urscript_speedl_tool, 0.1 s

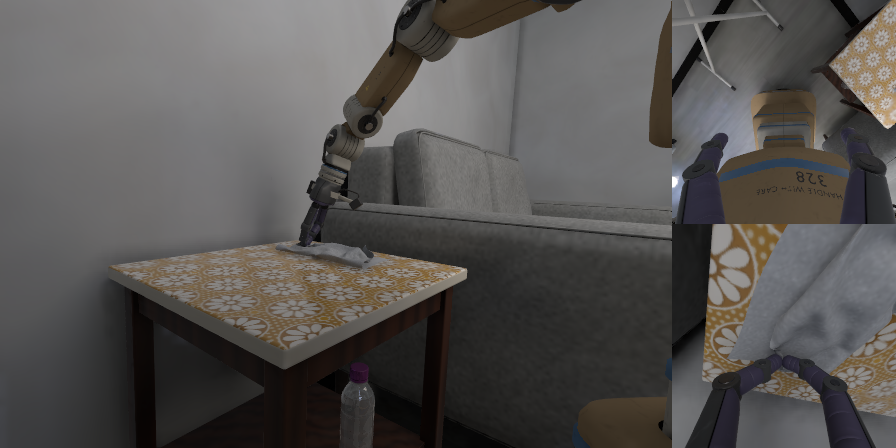R -64 134 814, -34 94 6, -29 -5 -96, 0, tips 0 -10 145, 0 5 145. L 92 -268 116, 0 100 0, -9 0 100, 126, tips 0 75 146, 0 -74 147. Camera 650, 0 11 99, 100 -3 0

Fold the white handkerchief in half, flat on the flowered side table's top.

speedl(in_tool([-0.005, 0.004, -0.022, 0.00, 0.00, 0.00]), a=5) # right
rq_move(255) # right
set_thumb([0.000, -0.016, 0.011]) # right
set_index([0.000, 0.025, 0.016]) # right
speedl(in_tool([0.000, 0.000, 0.000, 0.00, 0.00, 0.00]), a=5) # left
rq_move(0) # left
set_thumb([0.000, 0.000, 0.000]) # left
set_index([0.000, 0.000, 0.000]) # left
